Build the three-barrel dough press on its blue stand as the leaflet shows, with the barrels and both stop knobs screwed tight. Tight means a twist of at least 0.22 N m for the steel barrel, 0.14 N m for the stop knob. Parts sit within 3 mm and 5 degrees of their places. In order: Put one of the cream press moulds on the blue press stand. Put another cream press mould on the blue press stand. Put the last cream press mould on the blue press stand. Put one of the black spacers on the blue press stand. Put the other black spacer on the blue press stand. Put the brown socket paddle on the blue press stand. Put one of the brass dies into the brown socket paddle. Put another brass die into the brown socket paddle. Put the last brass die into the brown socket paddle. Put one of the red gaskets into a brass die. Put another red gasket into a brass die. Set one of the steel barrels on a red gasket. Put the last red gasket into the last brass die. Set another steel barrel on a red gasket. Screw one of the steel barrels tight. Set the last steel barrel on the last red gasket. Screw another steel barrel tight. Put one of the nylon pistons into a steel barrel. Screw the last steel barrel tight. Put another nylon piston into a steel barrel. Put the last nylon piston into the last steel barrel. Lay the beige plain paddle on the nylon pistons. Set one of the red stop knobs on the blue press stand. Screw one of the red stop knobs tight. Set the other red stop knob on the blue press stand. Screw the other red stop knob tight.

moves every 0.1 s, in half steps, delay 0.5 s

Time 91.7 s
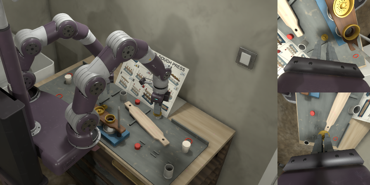C541 R522753508501600500539500592010e479647478 L460779566499600500401499486021e423669543

R410484527500518503500 L493522508501470498500
R410484527500518503500 L495520506501472498500
R411488526502518501500 L493520505500476500500
R415494524502516501500 L495520503500480500500
R430514519500512503500 L496524502501486498500
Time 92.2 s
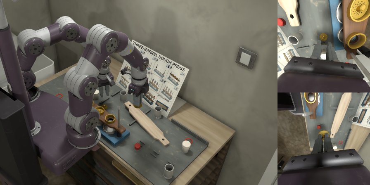C541 R498748514501600500555500584010e465642476 L458786569499600500411499455021e424673546

R449534516500508503500 L496528502501492498500
R467552511 L497532500
R481562507 L500530500
R490562502 L498526499500500500500
R496558499 L498518499
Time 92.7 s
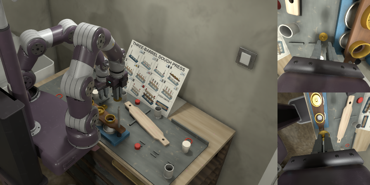C541 R477746521501600500566499575010e457640474 L457792570500600500423500437021e426677548

R498552499 L498512499
R500548497 L498508499
R500544497
R501538498
R498532499
